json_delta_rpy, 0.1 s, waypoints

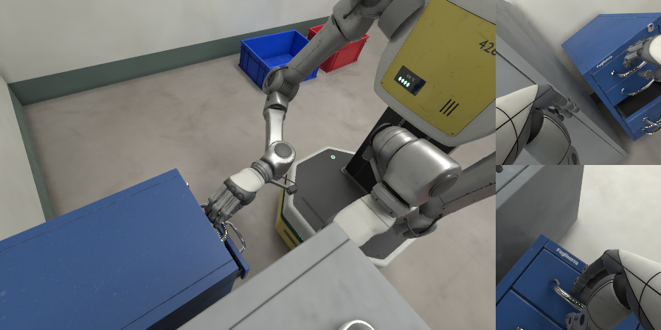R 608 -75 553, 75 14 -64, 63 12 77, 24, tips 15 29 134, 25 71 136, 8 68 135, -11 68 131. L 472 118 643, 0 0 -100, -100 0 0, 104, tips 9 10 133, 25 -112 135, 6 -113 135, -11 -113 131. Camera 782 161 1160, -43 -44 -79, -82 56 13

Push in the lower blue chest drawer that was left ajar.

{"right": {"position": {"x": -35.5, "y": -0.4, "z": 9.1}, "rotation": {"roll": -0.2, "pitch": 0.3, "yaw": -0.3}, "grip": 0.37, "thumb": {"thumb_x": -1.0, "thumb_y": -7.0, "thumb_z": 0.0}, "index": {"index_x": 0.0, "index_y": 9.0, "index_z": 0.0}, "middle": {"middle_x": -1.0, "middle_y": 10.0, "middle_z": 0.0}, "ring": {"ring_x": -1.0, "ring_y": 10.0, "ring_z": 0.0}}, "left": {"position": {"x": -0.6, "y": 0.2, "z": 0.5}, "rotation": {"roll": 0.0, "pitch": -0.1, "yaw": 0.0}}}
